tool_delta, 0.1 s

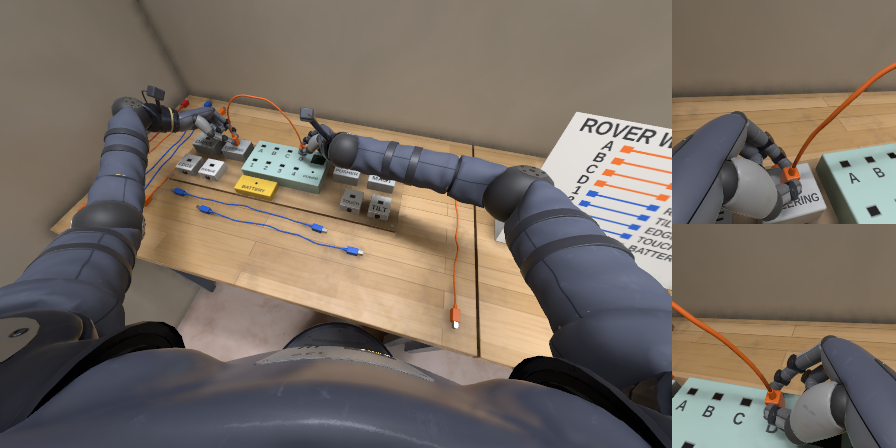R -88 464 525, -67 70 23, 30 -2 95, 3, tips 19 33 124, 25 58 126, 7 45 62, -10 43 56, -22 41 51. L -308 465 574, 70 70 -14, -23 3 -97, 3, tips 17 -35 124, 16 -61 125, 7 -45 62, -10 -43 56, -22 -41 51. Base. Camera 1298, 0 86 51, 100 0 0

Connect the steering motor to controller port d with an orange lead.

R502500500500500500501t499500500i492502499m500500500r500500500l500500500 L500501500500500500502t501502500i500498500m500500501r500500500l500500500 B500500500
